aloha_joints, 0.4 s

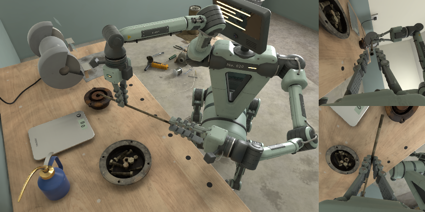R joints 142 -11 121 75 37 91 55, 525 -417 155, 0 0 -100, -97 25 0, 7. L joints 73 7 -52 68 -47 61 -152, 578 -213 142, -25 -97 -1, -1 -1 100, 23. Torso joints 230. Camera 1079 -137 715, -70 -18 -69, -25 97 0
[1.268, 0.129, -0.903, 1.183, -0.825, 1.058, -2.654, 0.20, 2.484, -0.196, 2.105, 1.314, 0.648, 1.594, 0.954, 0.06, 0.230]

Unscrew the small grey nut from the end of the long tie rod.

[1.268, 0.129, -0.904, 1.183, -0.825, 1.058, -2.652, 0.00, 2.485, -0.195, 2.105, 1.313, 0.648, 1.596, 0.953, 0.00, 0.230]
